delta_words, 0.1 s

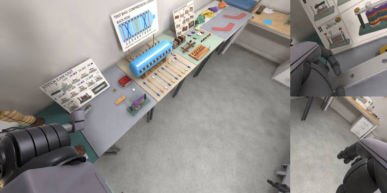R 509 587 -156, 0 100 0, 71 0 71, 96, tips 15 -12 123, 26 105 124, 5 106 125, -16 106 122, -40 102 103. L -531 881 280, -2 100 1, 92 2 -38, 12, tips 15 -27 108, 22 -63 109, 5 -45 63, -12 -42 56, -28 -40 51. Base. Head 45 62. Camera 916, 0 88 47, 100 0 0

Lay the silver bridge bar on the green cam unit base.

L right 6 up 2 away 2 cw 1 close 12t501494498i500507497m500500500r500500500l500500500 B500500500 E501499
